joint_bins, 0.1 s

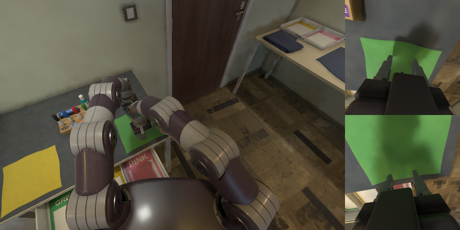R joints -43 58 24 55 0 43 15, 432 159 849, 0 0 -100, 48 -88 0, 54. L joints 6 63 21 49 0 47 23, 587 244 850, 1 0 -100, 48 -88 1, 54. Torso joints 751. Base. Head 0 54. Camera 16 2 1617, 58 0 -81, 0 -100 0

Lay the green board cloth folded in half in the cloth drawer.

128 133 127 125 128 128 128 147 128 133 127 125 128 127 128 147 128 128 128 128 128 128
